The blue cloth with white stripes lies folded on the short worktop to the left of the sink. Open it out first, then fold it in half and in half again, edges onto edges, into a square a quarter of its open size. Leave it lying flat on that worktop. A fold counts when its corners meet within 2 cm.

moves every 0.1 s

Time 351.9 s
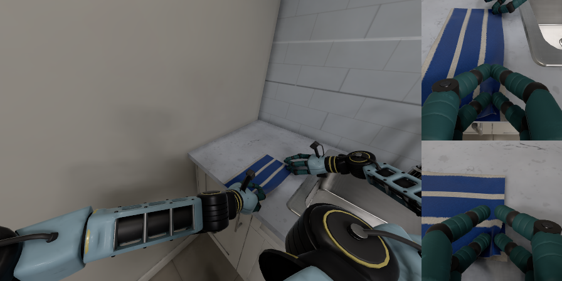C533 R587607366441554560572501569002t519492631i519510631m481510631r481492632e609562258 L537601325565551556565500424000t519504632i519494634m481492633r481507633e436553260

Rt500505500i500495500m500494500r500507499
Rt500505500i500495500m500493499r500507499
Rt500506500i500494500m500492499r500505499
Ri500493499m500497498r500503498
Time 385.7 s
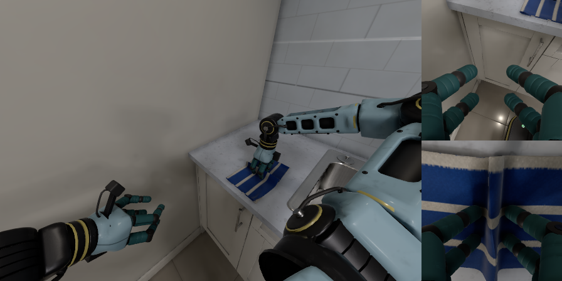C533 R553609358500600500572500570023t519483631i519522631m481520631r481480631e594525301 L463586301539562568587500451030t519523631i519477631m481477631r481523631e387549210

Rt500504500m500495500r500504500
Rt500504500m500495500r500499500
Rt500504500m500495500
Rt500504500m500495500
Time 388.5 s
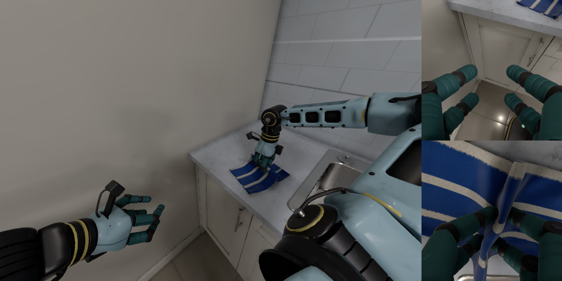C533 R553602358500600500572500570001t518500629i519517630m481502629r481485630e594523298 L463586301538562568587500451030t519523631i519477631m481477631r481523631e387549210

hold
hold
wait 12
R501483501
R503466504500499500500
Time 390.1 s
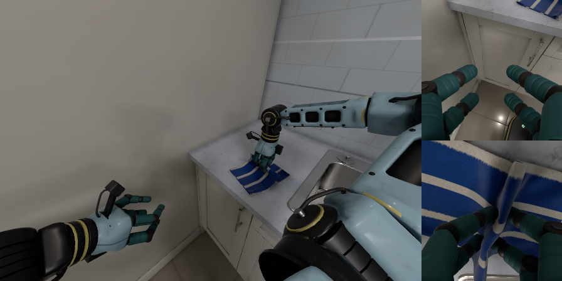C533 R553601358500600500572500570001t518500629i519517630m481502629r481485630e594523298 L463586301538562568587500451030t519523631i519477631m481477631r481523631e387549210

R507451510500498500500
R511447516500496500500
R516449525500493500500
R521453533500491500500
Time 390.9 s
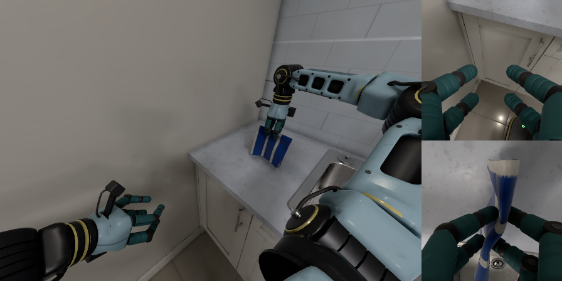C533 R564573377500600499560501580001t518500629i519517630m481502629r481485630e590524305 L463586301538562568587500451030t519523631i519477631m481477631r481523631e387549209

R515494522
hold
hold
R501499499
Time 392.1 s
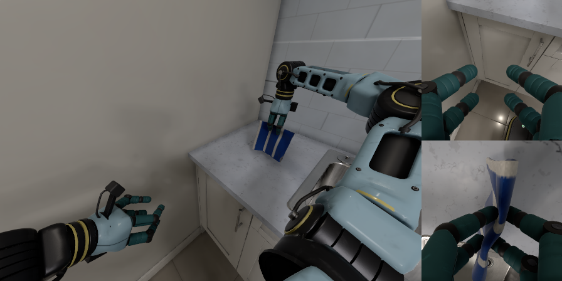C533 R568572383500600500556500583001t518500629i519517630m481502629r481485630e588525309 L463586300538562568587500451030t519523631i519477631m481477631r481523631e387549209

hold
hold
hold
hold
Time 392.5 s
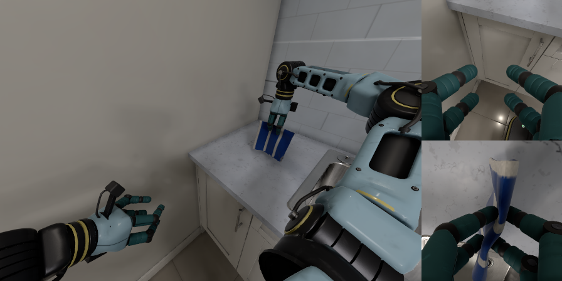C533 R568572383500600500556500583001t518500629i519517630m481502629r481485630e588525309 L463586300538562568587500451030t519523631i519477631m481477631r481523631e387549209

hold
hold
hold
hold
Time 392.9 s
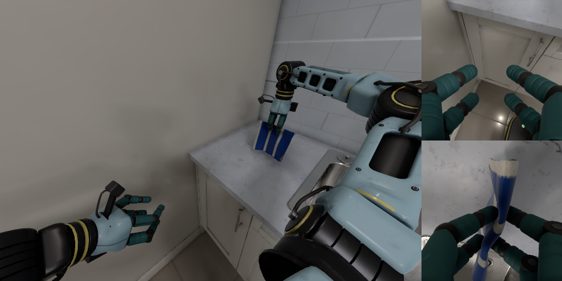C533 R568572383500600500556500583001t518500629i519517630m481502629r481485630e588525309 L463586300538562568587500451030t519523631i519477631m481477631r481523631e387549209

hold
hold
hold
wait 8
R495505495502500497500
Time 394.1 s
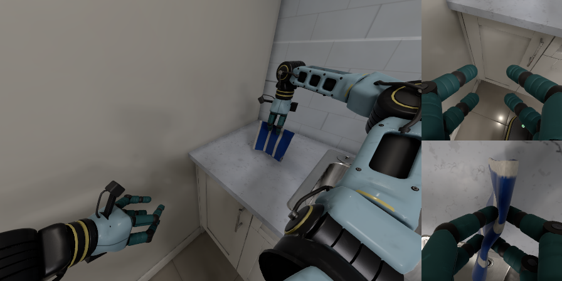C533 R568572383500600500556499583001t518500629i519517630m481502629r481485630e588525309 L463586300538562568587500451030t519523631i519477631m481477631r481523631e387549209

R490511490505500494500
R486516487508500491500
R485517485509500490500
R484519484510500489500
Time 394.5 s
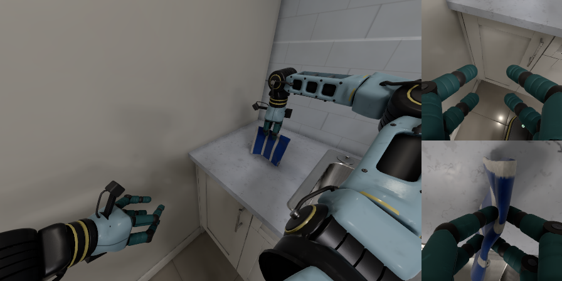C533 R564578379510599509556487582001t518500629i519517630m481502629r481485630e590523305 L463586300539562568587500451030t519523631i519477631m481477631r481523631e387549209

R483520483510500489500
R482521483511500488500
R482522482511500488500
R482522482511500487500
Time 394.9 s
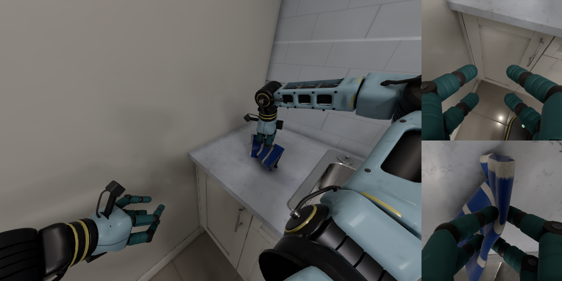C533 R559585375524595521553469579001t518500629i519517630m481502629r481485630e589519301 L463586301538562568587500451030t519523631i519477631m481477631r481523631e387549210

R482522482511499487500
R482521483512499487500
R482521483513499486500e484492511
R483520484513500486500e485499518
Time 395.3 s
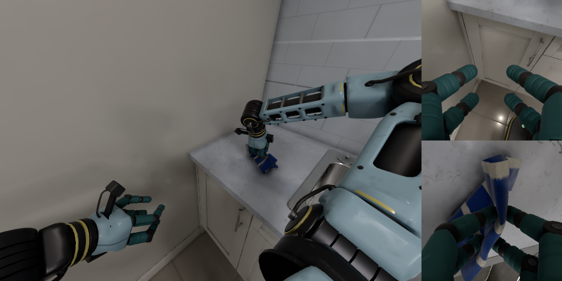C533 R553592370539586534546450574001t518500629i519517630m481502629r481485630e584515303 L463586301538562568587500451030t519523631i519477631m481477631r481523631e387549210

R484520484513500486500e482502523
R484520485513500486500
R484520484513500486500
R484519484514500485500
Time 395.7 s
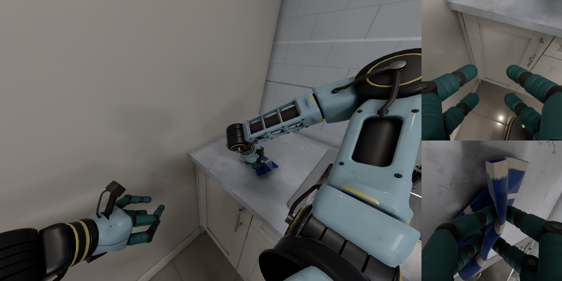C533 R548599365553572545536433565001t518500629i519517630m481502629r481485630e577515311 L463586301538562568587500451030t519523631i519477631m481477631r481523631e387549210

R484518485514499485500e460511536
R485518485515499484500e458519539
R486517486514499485500e456521536
R490513489510500490500e465516525
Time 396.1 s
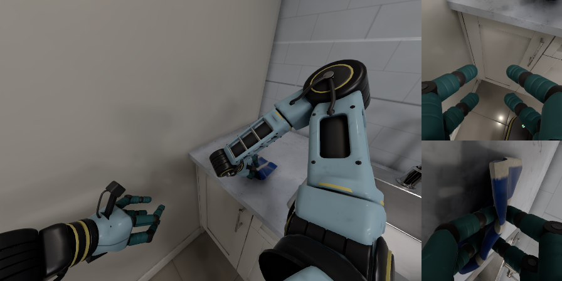C533 R544604361564553556522418553001t518500629i519517630m481502629r481485630e563519323 L463586301538562568587500451030t519523631i519477631m481477631r481523631e387549210

Re479509513
hold
hold
hold
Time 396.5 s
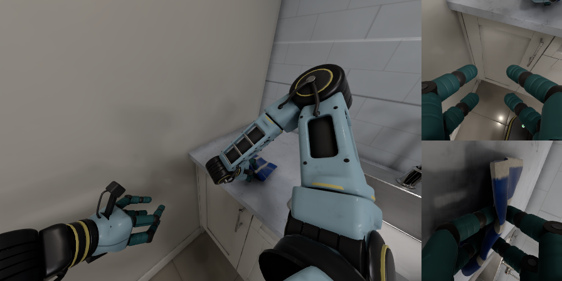C533 R543605360565550557520416550001t518500629i519517630m481502629r481485630e558521326 L463586300538562568587500451030t519523631i519477631m481477631r481523631e387549210

hold
hold
R500499499
hold
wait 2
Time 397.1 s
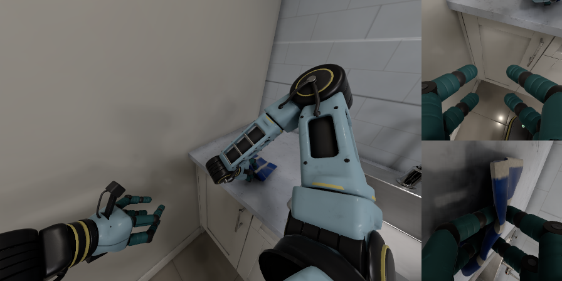C533 R543605360565550557520416551001t518500629i519517630m481502629r481485630e559521326 L463586300539562568587500451030t519523631i519477631m481477631r481523631e387549210

hold
hold
R500499499500500499500
hold
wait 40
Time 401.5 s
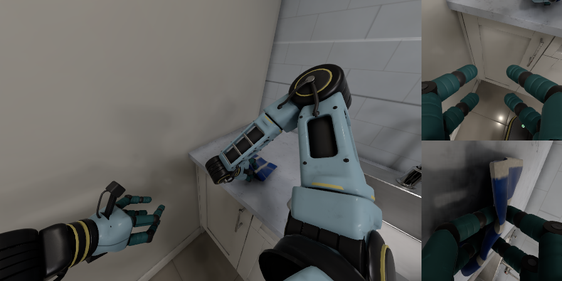C533 R543605360565550557519416551001t518500629i519517630m481502629r481485630e558521326 L463586301539562568587500451030t519523631i519477631m481477631r481523631e387549210

R499488498495500506500
R498477496490500512500
R497466496486500517500
R498461496485500518500
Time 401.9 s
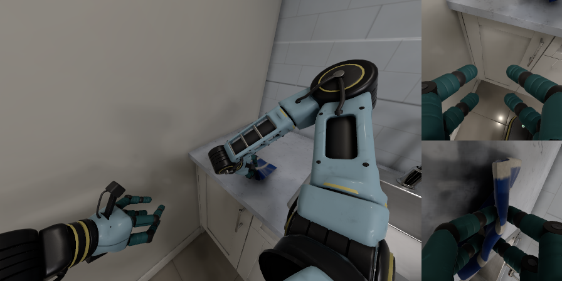C533 R542600359560561552528423558001t518500629i519517630m481502629r481485630e569519320 L463586300539562568587500451030t519523631i519477631m481477631r481523631e387549209

R499458498485500518500
R500456500484500518500
R503456503484500518500
R507457506484500518500
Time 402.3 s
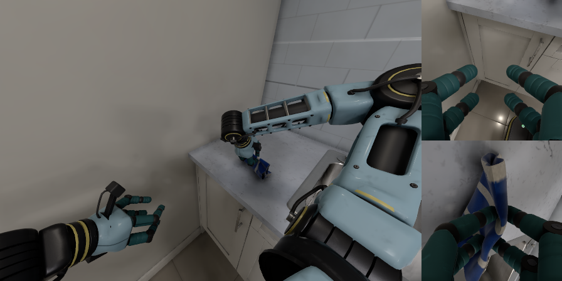C533 R542587359545581539542443570001t518500629i519517630m481502629r481485630e584520309 L463586301539562568587500451030t519523631i519477631m481477631r481523631e387549210

R515459511484500518500
R522462517484500518500
R531468525485500518500
R538476532485500518500
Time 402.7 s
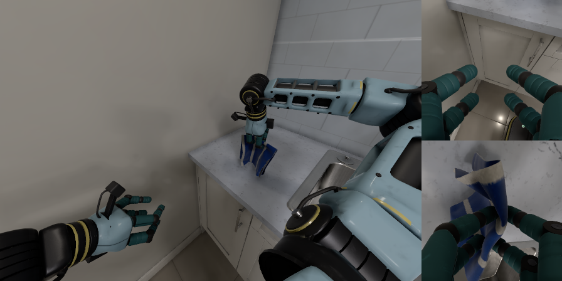C533 R547574364526594523552467579001t518500629i519517630m481502629r481485630e592525303 L463586301539562568587500451030t519523631i519477631m481477631r481523631e387549210

R545485538485500517500
R549492542485500516500
R550498543487500513500r500508497
R549503541490500511500
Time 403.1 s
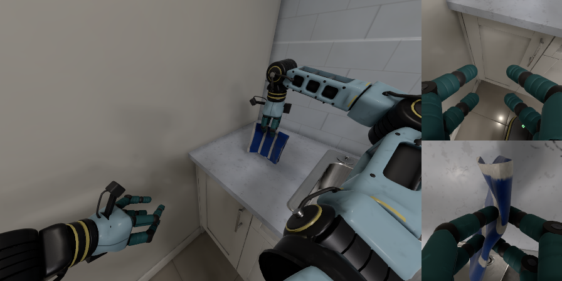C533 R562570378506600505555492583001t518500629i519517630m481502629r481485630e593531308 L463586301538562568587500451030t519523631i519477631m481477631r481523631e386549210

R545506537
R540507531498501503500
R531506524
R522505517
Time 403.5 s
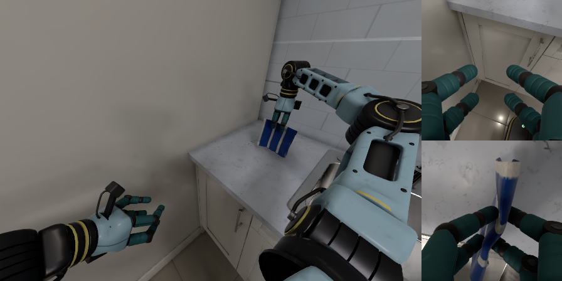C533 R575573389498600499556502583001t518500629i519517630m481502629r481485630e588534315 L463586300538562568587500451030t519523631i519477631m481477631r481523631e386549209

R512503510501500498500
hold
hold
hold
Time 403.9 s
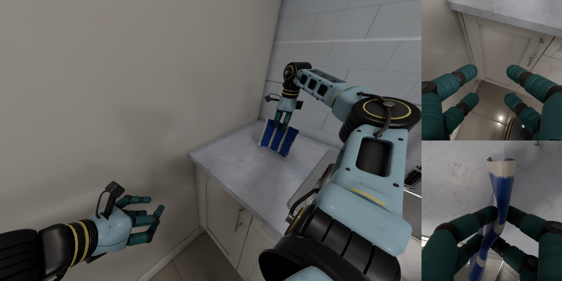C533 R578574392499600500556501583001t518500629i519517630m481502629r481485630e586534317 L463586300538562568587500451030t519523631i519477631m481477631r481523631e387549209

R500499498501500499500
hold
hold
hold
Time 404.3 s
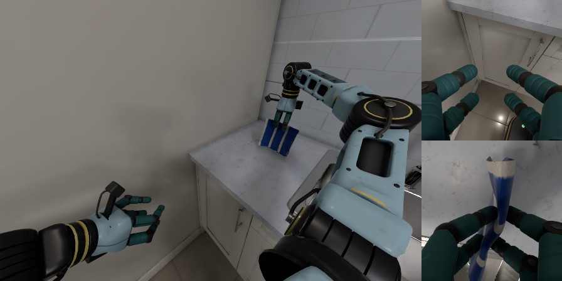C533 R578574392500600500556499583001t518500629i519517630m481502629r481485630e587534317 L463586300538562568587500451030t519523631i519477631m481477631r481523631e386549209

hold
hold
hold
hold
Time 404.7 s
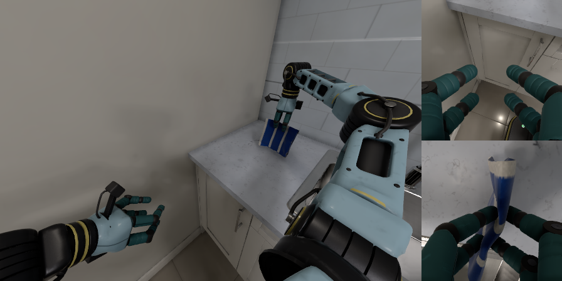C533 R578574392500600500556499583001t518500629i519517630m481502629r481485630e587534317 L463586300538562568587500451030t519523631i519477631m481477631r481523631e386549209

hold
hold
R496505494503500496500
R490512489507500492500
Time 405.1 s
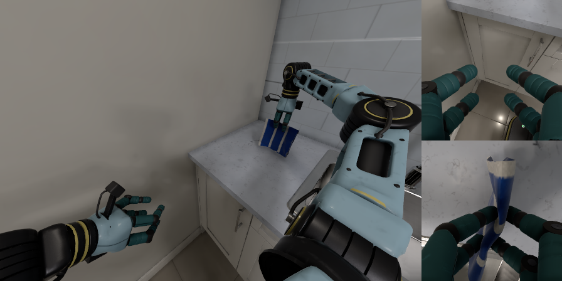C533 R578574392501600501556499583001t518500629i519517630m481502629r481485630e587534316 L463586300538562568587500451030t519523631i519477631m481477631r481523631e387549209

R481517482510500488500
R475517477512500487500
R469515471513500486500
R465513467513500485500
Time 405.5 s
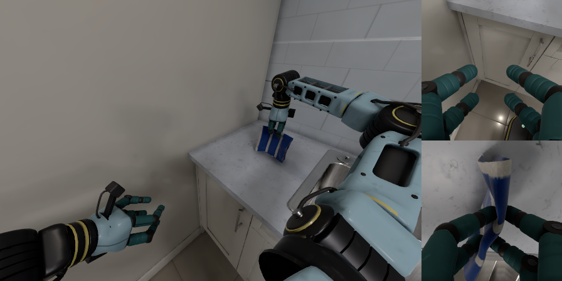C533 R571580386516598514555480581001t518500629i519517630m481502629r481485630e594534309 L463586300538562568587500451030t519523631i519477631m481477631r481523631e386549209

R462514464514500484500
R461516463515500484500
R461520464515500483500
R462524465515500483500
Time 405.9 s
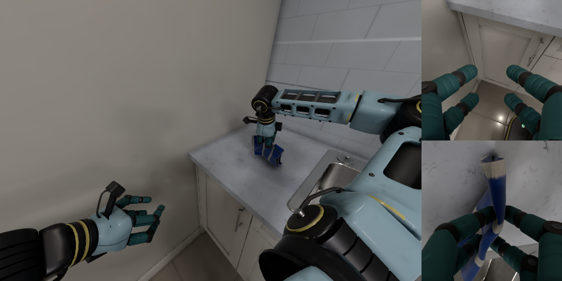C533 R559585375534589530548456576001t518500629i519517630m481502629r481485630e594528304 L463586301539562568587500451030t519523631i519477631m481477631r481523631e387549210

R463529466515500482500
R464533468516499482500
R468535471516500482500e466511543
R473534475516500483500e453501543
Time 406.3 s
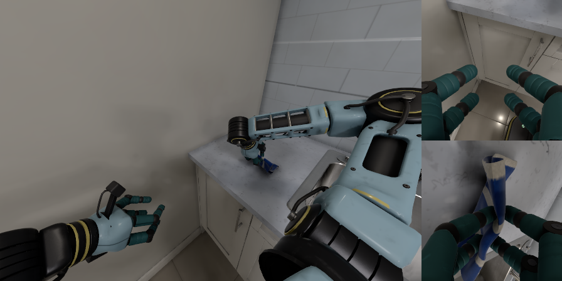C533 R548595365552573545536434566001t518500629i519517630m481502629r481485630e587529314 L463586301538562568587500451030t519523631i519477631m481477631r481523631e387549210

R479530479515500484500e444494539
R482525483514499486500e438490533
R487519487511499489500e444491524
R491513491507499492500e455493516
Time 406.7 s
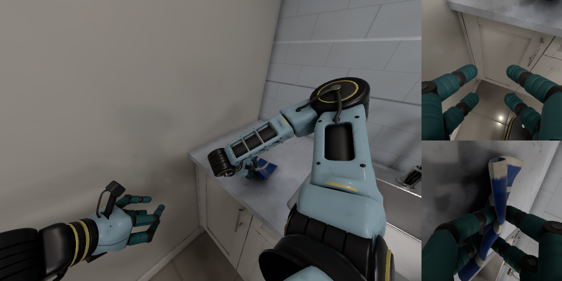C533 R542603360563554555523419553001t518500629i519517630m481502629r481485630e568526326 L463586301538562568587500451030t519523631i519477631m481477631r481523631e387549210

R495507495504500496500e472496509
R498503497
hold
hold
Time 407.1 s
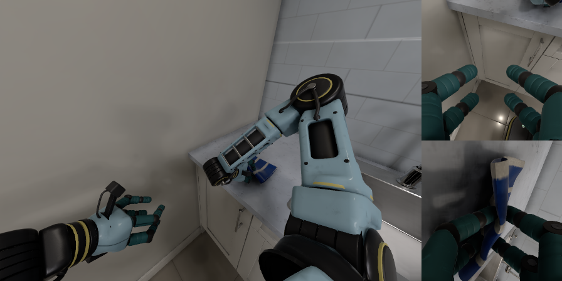C533 R541605359565550557520416550001t518500629i519517630m481502629r481485630e561526328 L463586300538562568587500451030t519523631i519477631m481477631r481523631e387549210

hold
hold
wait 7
R500497498505500494500
R498496497510500489500
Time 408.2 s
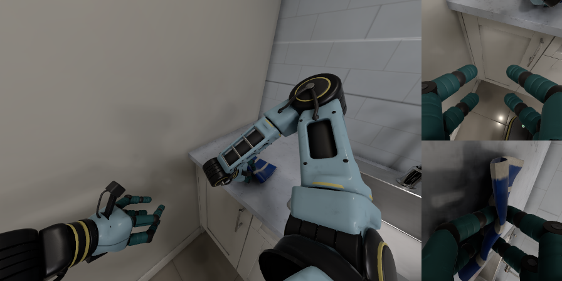C533 R541605359567546558517414548001t518500629i519517630m481502629r481485630e560526328 L463586301538562568587500451030t519523631i519477631m481477631r481523631e387549210

R496494496513500484500
R494493494514500483500
R493493493515500483500
R492494491514499485500
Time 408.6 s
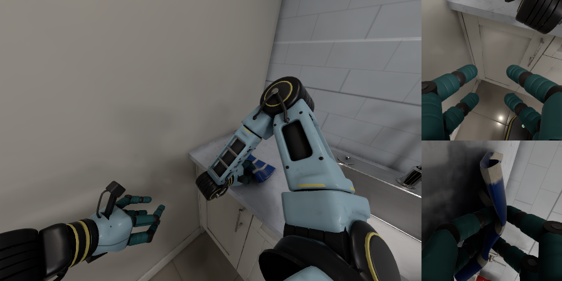C533 R540602357573523564500406534001t518500629i519517630m481502629r481485629e545527332 L463586300538562568587500451030t519523631i519477631m481477631r481523631e387549210

R491495491510499490500
R491497491
R493499493
hold
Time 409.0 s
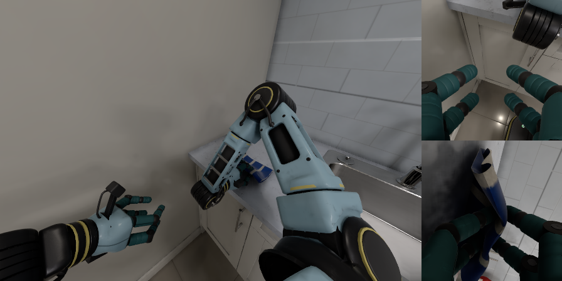C533 R537601355574514566494404528001t518500629i519517630m481502629r481485629e537530333 L463586300538562568587500451030t519523631i519477631m481477631r481523631e387549210

hold
hold
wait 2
R503488501498500502500
R506476503496500504500
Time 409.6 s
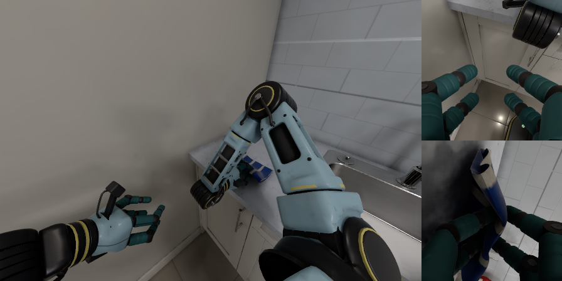C533 R537600355574516565495404529001t518500629i519517630m481502629r481485629e537530332 L463586300539562568587500451030t519523631i519477631m481477631r481523631e387549209

R509465505495500506500
R511460507495500506500
R512457509
R515456512498500502500
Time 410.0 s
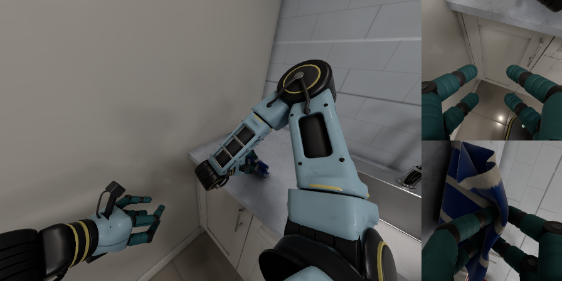C533 R540587358573524564501406534001t518500629i519517630m481502629r481485629e551519326 L463586300539562568587500451030t519523631i519477631m481477631r481523631e387549210

R522460519
R530467525
R539476533
R545485537
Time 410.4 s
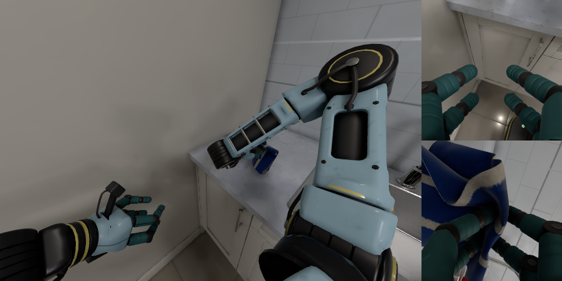C533 R550577367572525564502406535001t518500629i519517630m481502629r481485629e565513317 L463586301539562568587500451030t519523631i519477631m481477631r481523631e387549210

R548493540
R548498540
R545502537
R540503533
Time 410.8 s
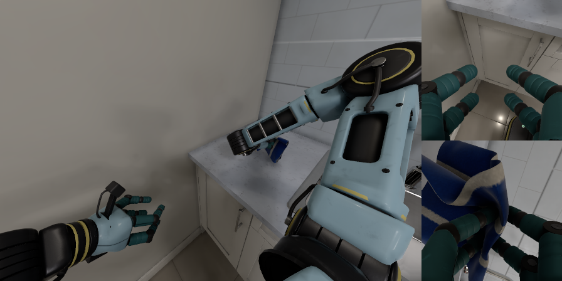C533 R565577380573525564501406535001t518500629i519517630m481502629r481485629e573513312 L463586301539562568587500451030t519523631i519477631m481477631r481523631e387549210

R531503525
R522502517
R512501509
R506500503
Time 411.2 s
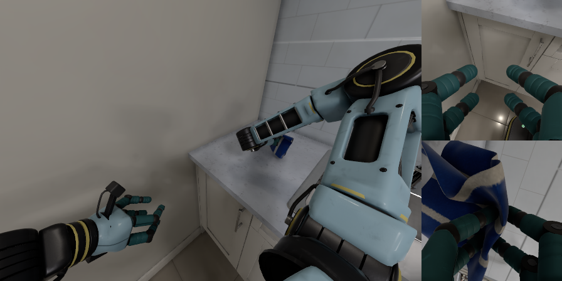C533 R572578386573525564501406535001t518500629i519517630m481502629r481485629e575514311 L463586301539562568587500451030t519523631i519477631m481477631r481523631e387549210

hold
hold
hold
hold
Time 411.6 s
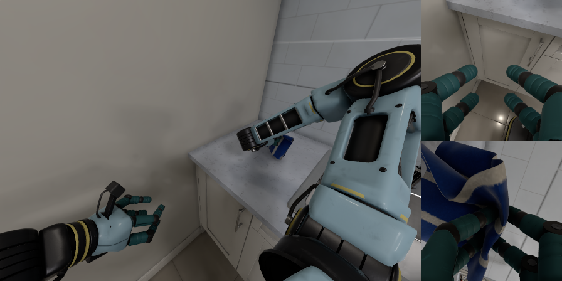C533 R573578386573524564501406535001t518500629i519517630m481502629r481485629e575514311 L463586301538562568587500451030t519523631i519477631m481477631r481523631e387549210

hold
hold
hold
hold
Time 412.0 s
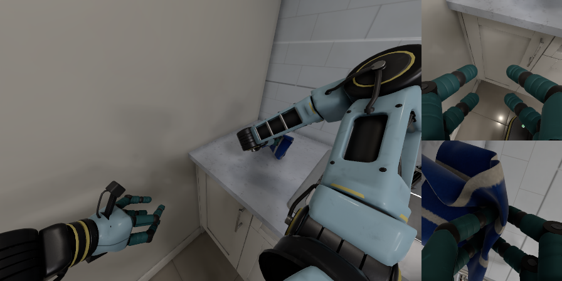C533 R573578386573524564501406535001t518500629i519517630m481502629r481485629e575514311 L463586301538562568587500451030t519523631i519477631m481477631r481523631e387549210

hold
hold
hold
hold
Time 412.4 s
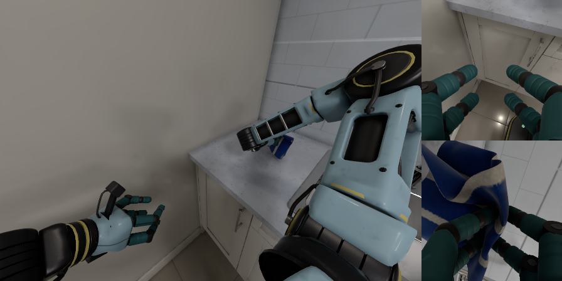C533 R573578386573524564501406535001t518500629i519517630m481502629r481485629e575514311 L463586301538562568587500451030t519523631i519477631m481477631r481523631e387549210

hold
hold
hold
hold
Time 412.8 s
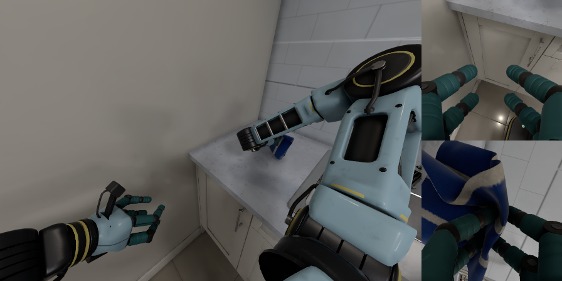C533 R573578386573524564501406535001t518500629i519517630m481502629r481485629e575514311 L463586301538562568587500451030t519523631i519477631m481477631r481523631e387549210

hold
hold
hold
hold
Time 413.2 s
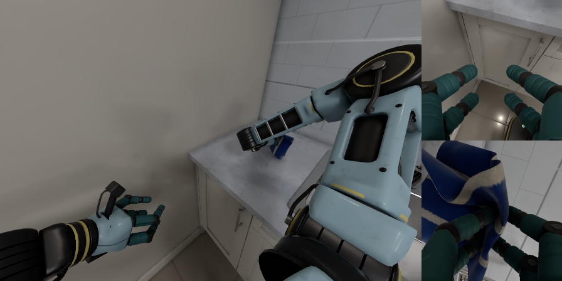C533 R573578386573524564501406535001t518500629i519517630m481502629r481485629e575514311 L463586301538562568587500451030t519523631i519477631m481477631r481523631e387549210

hold
hold
hold
hold
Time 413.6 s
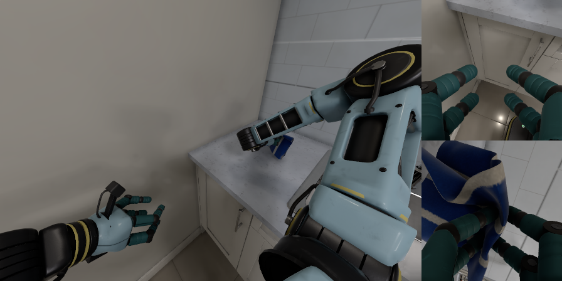C533 R573578386573524564501406535001t518500629i519517630m481502629r481485629e575514311 L463586301538562568587500451030t519523631i519477631m481477631r481523631e387549210

hold
hold
hold
hold
R494504493
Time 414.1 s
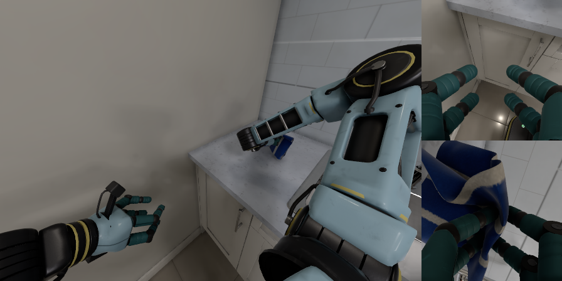C533 R573578386573524564501406535001t518500629i519517630m481502629r481485629e575514311 L463586301538562568587500451030t519523631i519477631m481477631r481523631e387549210

R487509488
R480513482
R476514478
R472513474
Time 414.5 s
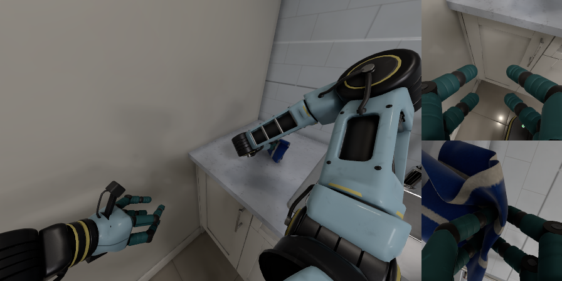C533 R567581382573524564501406534001t518500629i519517630m481502629r481485629e573515314 L463586301538562568587500451030t519523631i519477631m481477631r481523631e387549210

R468513470
R465514467
R463517466e476512522
R463521466e465511524
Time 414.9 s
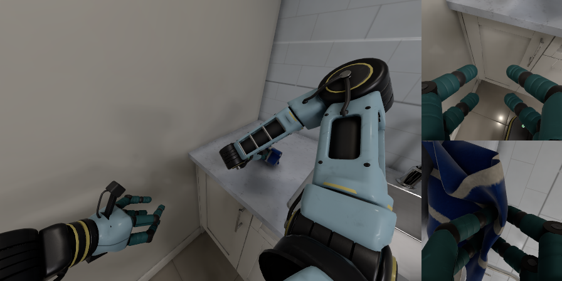C533 R556586372572524565501406534001t518500629i519517630m481502629r481485629e568519320 L463586301538562568587500451030t519523631i519477631m481477631r481523631e387549210

R464525467e460513525
R466528469498501502500
R470531472496501505500
R475529476493500509500
